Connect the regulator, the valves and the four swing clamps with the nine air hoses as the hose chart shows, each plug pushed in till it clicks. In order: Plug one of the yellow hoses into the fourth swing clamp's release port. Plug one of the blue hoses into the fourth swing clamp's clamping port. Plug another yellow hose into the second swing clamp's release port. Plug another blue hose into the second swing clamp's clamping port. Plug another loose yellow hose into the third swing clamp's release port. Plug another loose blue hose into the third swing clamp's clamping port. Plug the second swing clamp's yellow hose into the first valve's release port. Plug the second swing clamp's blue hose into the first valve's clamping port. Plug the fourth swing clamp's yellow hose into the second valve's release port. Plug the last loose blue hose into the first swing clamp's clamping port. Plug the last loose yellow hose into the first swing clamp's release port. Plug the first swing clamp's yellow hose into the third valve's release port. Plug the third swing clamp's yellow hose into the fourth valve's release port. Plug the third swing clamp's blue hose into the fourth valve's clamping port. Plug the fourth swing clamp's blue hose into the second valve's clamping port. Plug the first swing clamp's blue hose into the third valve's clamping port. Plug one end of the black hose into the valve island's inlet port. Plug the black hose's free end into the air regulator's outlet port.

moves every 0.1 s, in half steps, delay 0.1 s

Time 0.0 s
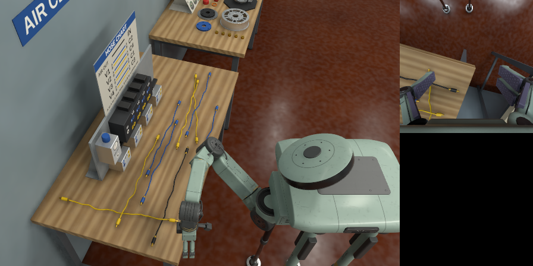C549 R503848402500600500505500400120e522810488

hold
R502500499
R508500491495502497500
R516498475488508492500e500500500
R527496461482514486500e502496499
R539492447477518480500e502496499
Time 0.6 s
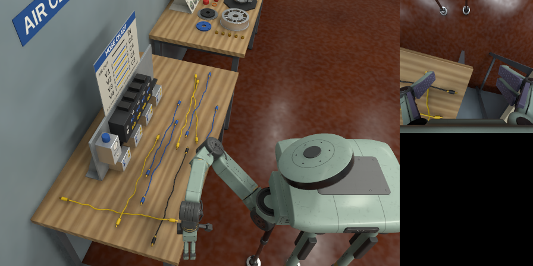C549 R505848400503600496502496400120e522810488

R550486432471524473500e500502500
R559474419464530465500e500504503
R565458411460536455500e500504503
R567438404460542445500e500504503
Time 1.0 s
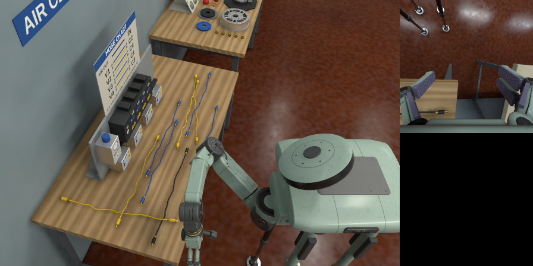C549 R515845385518595474483477404120e522809487

R564418401462548435500e500504503
R559398400462554424500e500506503
R543382406464556417500e500508506
R522368414467556409500e498508504
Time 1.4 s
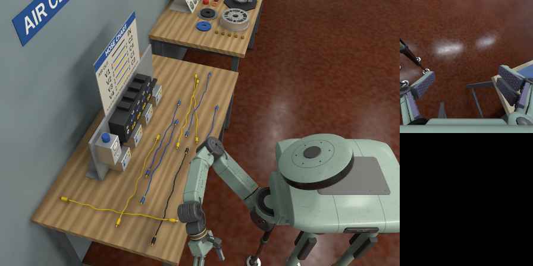C549 R528828364540569439439471426120e522809487

R499360423471554400500e498508504
R474362437474552395500e498510504
R448368450479550391500e497510505
R426380461480548387500e497510505
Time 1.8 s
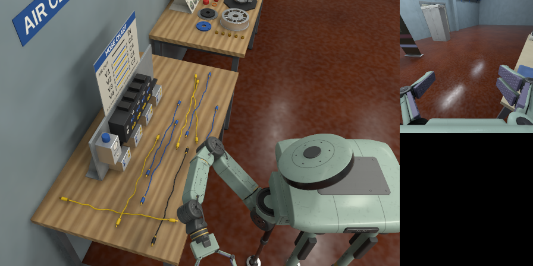C549 R529800348542522412409515461120e522809487

R411400475483544390500e498508504
R402428488485540396500
R395448496486536400500
R401472502489532409500
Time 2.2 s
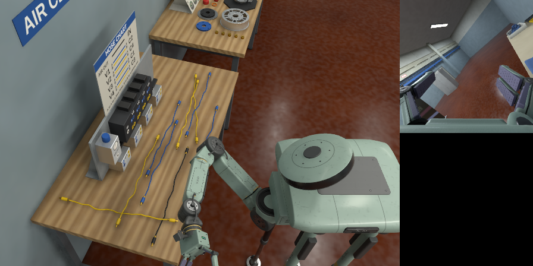C549 R511778342513487402439577481120e522809487

R409488506490530416500
R421500511491526426500
R436508512492522440500
R448512511494518454500
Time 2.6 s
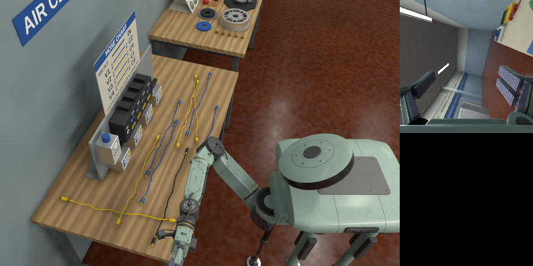C549 R492775343482480404492598482120e522809487

R464512508495512467500
R478508506497508479500
hold
R498500501
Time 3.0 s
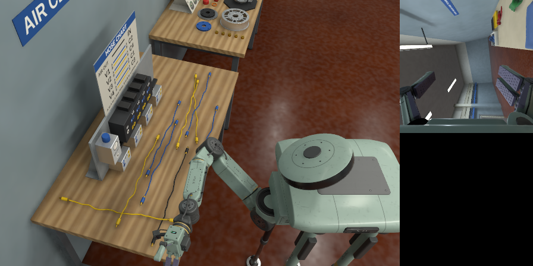C549 R483777345468483407517596477120e522810488

hold
hold
hold
R497502500500502497500
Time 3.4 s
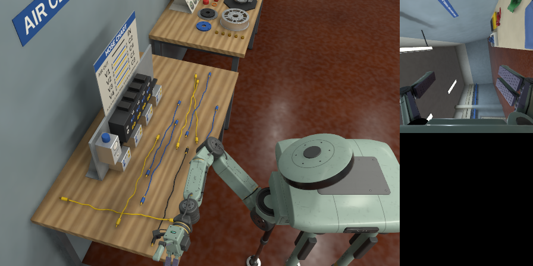C549 R483777345467484407517596477120e522810488

R489506502499504490500
R478512506497508476500
R465520512495514461500
R454534517493518447500
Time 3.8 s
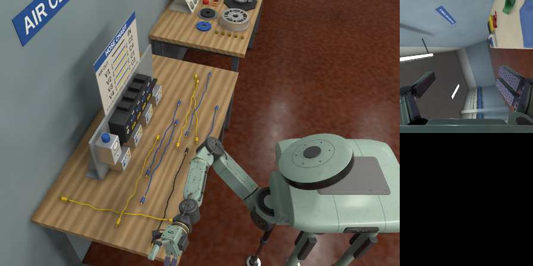C549 R480779346461487409528593475120e522810488

R445550525493524434500
R443568532494530423500
R449588539493534413500
R462606547495540406500
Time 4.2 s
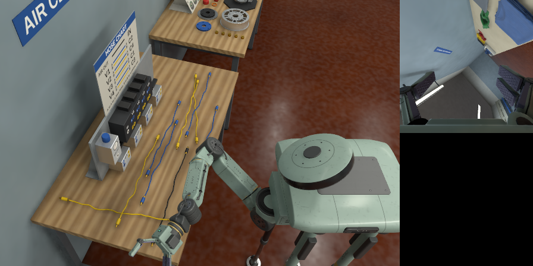C549 R468791352443507418564566460120e522810488

R477624558498546401500e497500497
R502630565502550402500e497500497
R528630571506552404500e497500497
R550628578513554406500e498498494
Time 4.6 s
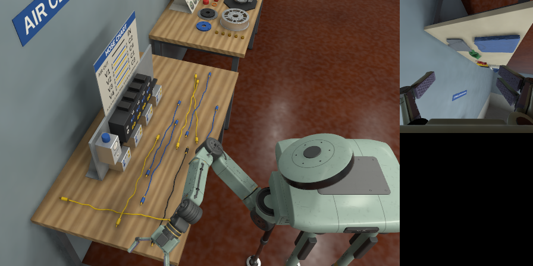C549 R465818365438549439574511434120e521812488

R571616584520554411500e498496494
R583594585523552421500e498496494
R590574584529548430500e496496493
R590554581531540438500e496498493
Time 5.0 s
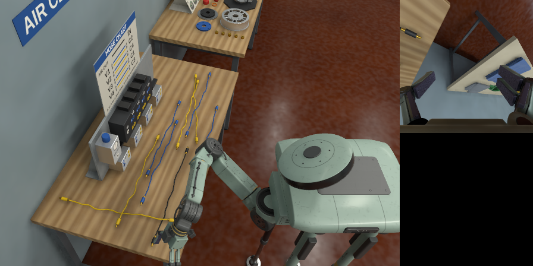C549 R482841383464587468538482409120e521812488

R583534573530534449500e496498493
R571520563529528461500e495496491
R559512552526522469500e496496493
R540506537520514477500e496496493
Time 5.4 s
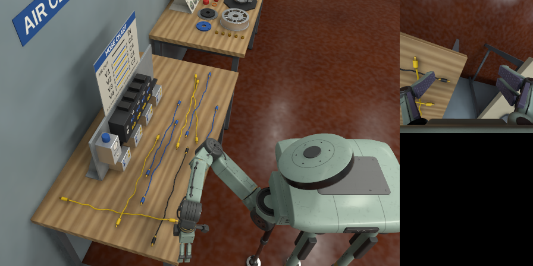C549 R499848398491599492511493401120e521812488

R523502523512508487500e496498493
R508500509
R501500502503500497500
hold
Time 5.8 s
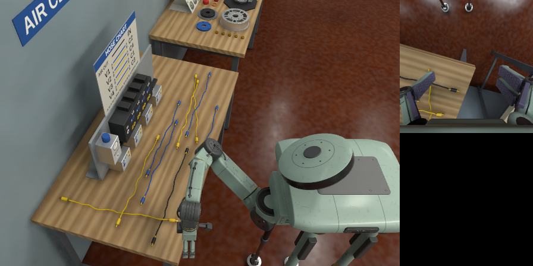C549 R503848402500600500505500400120e521812488

hold
hold
B500498499
B501494497
B503489494
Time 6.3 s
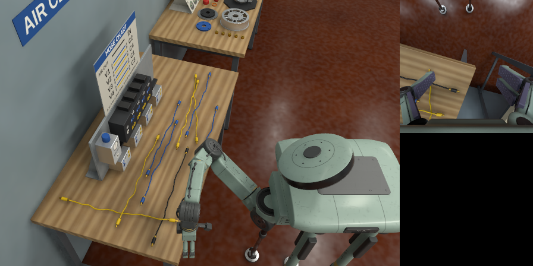C549 R503848402500600500505500400120e520812487

B505484491
B505480489
B506475487
B507471485
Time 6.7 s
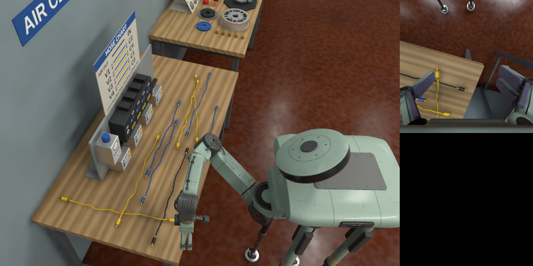C549 R501848410500600500503500400120e520812496

B508468483
B509466482
B509462480
B509460479
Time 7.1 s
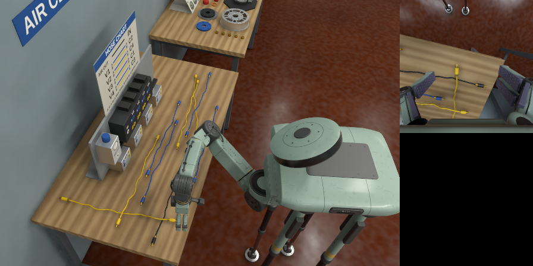C549 R495848433500600500497500400120e519812516

B510458477
B511457477
B511456477
B510457477
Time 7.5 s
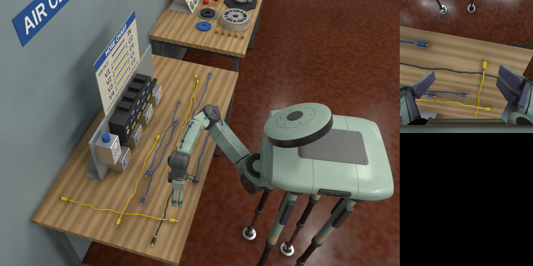C549 R490848460500600500491500400120e519812542

B510457477
B510458477
B510460479
B509463480
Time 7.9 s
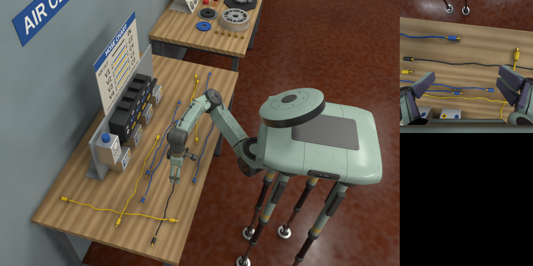C549 R487848489500600500484500401120e521812569

B508465482
B507468483
B507472485
B506477487
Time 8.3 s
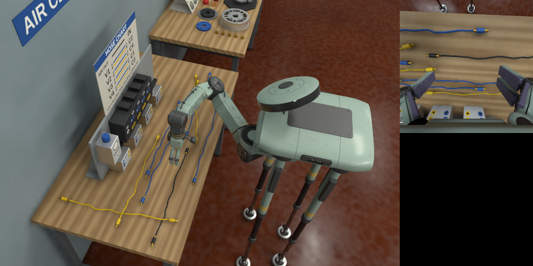C549 R486848513500600500478500402120e525812591

B505481490
B504485492
B503490495
R499500498500500500500
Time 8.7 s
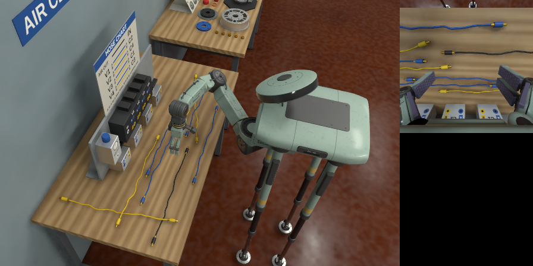C549 R486848526500600500475500403120e527812603

hold
hold
hold
R501500502
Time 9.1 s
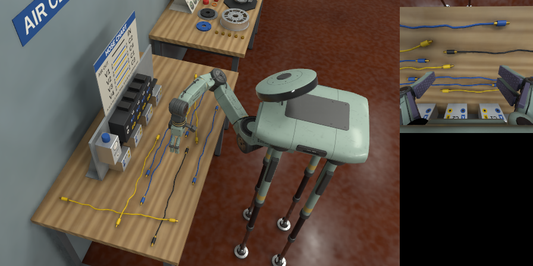C549 R486848528500600500475500403120e527812604

hold
hold
R500500503500500500460
R501496523501504502460
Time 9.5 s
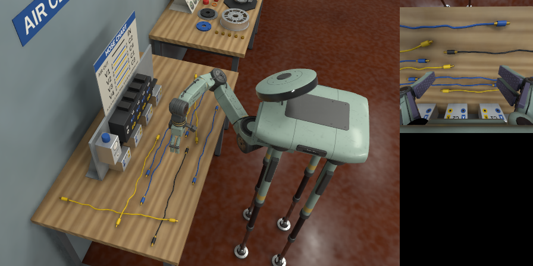C549 R486848528500600500475500403120e528812604

R504492544501510504460
R506490564501520507460
R505488575502528509460
R505486584505532509460
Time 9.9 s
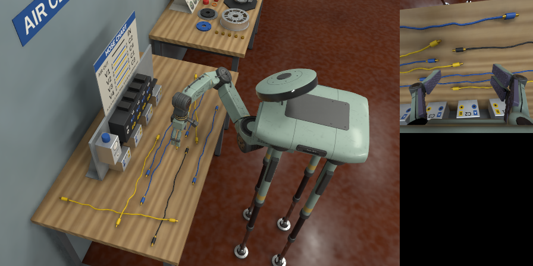C549 R487847539496600501464500407097e534813609

R505486584505534509460e572494527
R506486585506534510460
R506484585508534509460
R506486583508532509462
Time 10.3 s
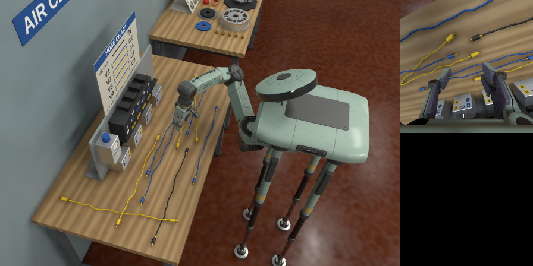C549 R488843557490599506442499418060e550813616

R505488581508532509500
R507488574508528506500e552492508
R505490560507522505500e551478500
R502492541e543472494
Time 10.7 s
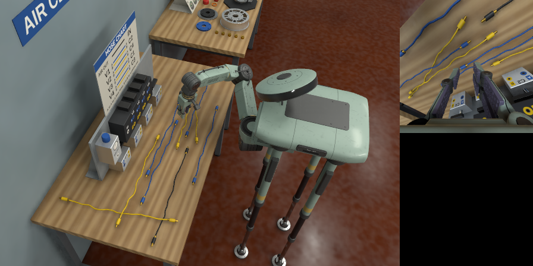C549 R490841572487598513427500431029e562813618

R501496523501504502500e529480493
R501498513
R501498507
hold
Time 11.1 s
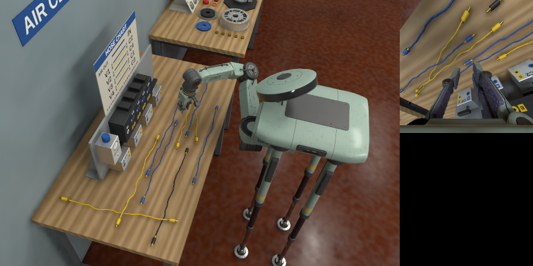C549 R490840579486598516423500436027e569809617

hold
hold
R501506523
R504512550500504500500
R508518576500508500500
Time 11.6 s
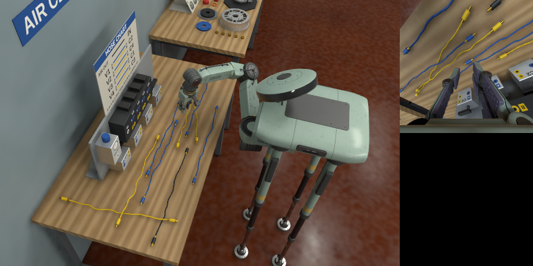C549 R490840581486598516423500436027e570810618

R508520591500514500500e542524511
R509524601502518499500e552504502
R509526604502520499500e554490495
R510524606501520502500e544500496
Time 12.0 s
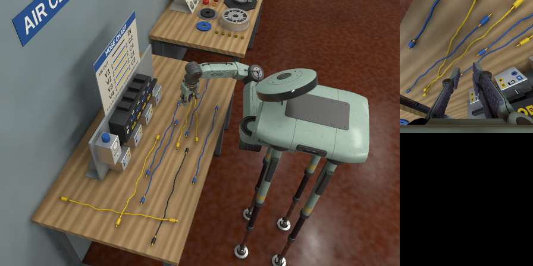C549 R492845599488598517418500443027e579815620

R509522607501520502500e531514502
R509524607501520502500e522520504
R509524604501520502500e515518505
R509524604502520499500e507516505
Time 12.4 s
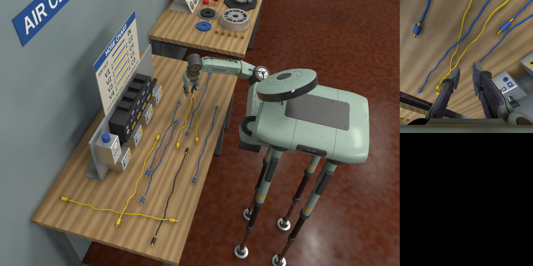C549 R495850623491598518410500456027e586817620

R509524604502520499500e501514504
R508524605503520500500e498514504
R509524607503520500500e494514505
R510524608501520502500e487514506
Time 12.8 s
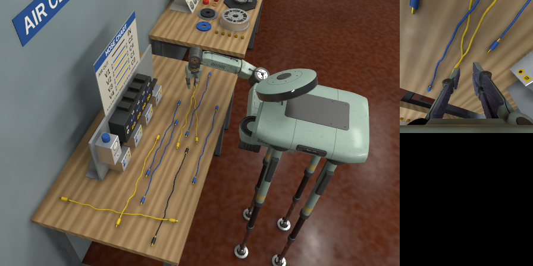C549 R497855642494598519405500468027e587820621

R509524607501520502500e481514506
R506524604503520500500e473512505
R505522600503518500500e467512505
R506520588503514500500e469510504
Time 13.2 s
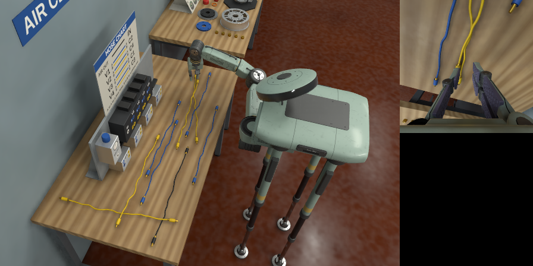C549 R500861668497598520401500485027e583823622

R506514567503508500500
R503508546
R498504528
R498502515
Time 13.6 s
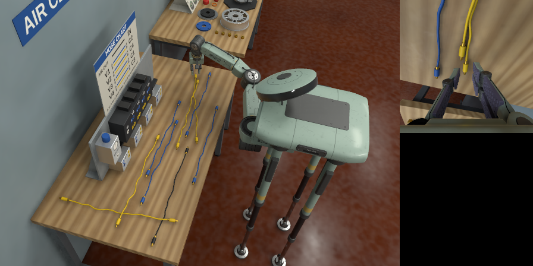C549 R502864683499598520400500492027e576826623

R498502507
hold
hold
R500500500
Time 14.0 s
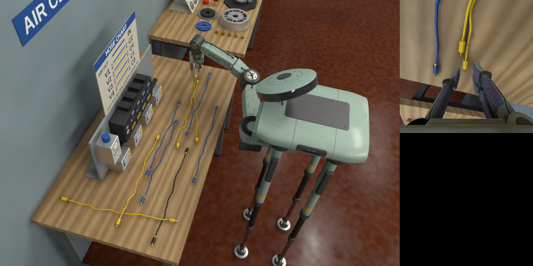C549 R502865685499598521400500491027e575826623

hold
R501502502
R501514502500504500500
R501530502500510500500
R501538504501512502500
R501540504501512502500
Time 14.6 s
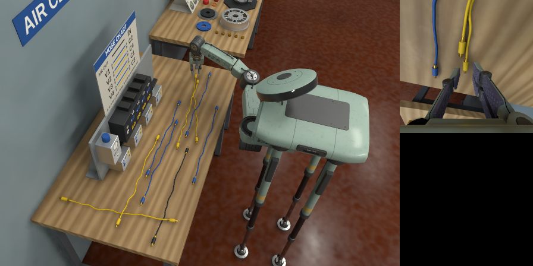C549 R502868686499598521400500495027e576828624

R500536500500508500500e504512502
R500534497500504500500
R500522494
R501512492
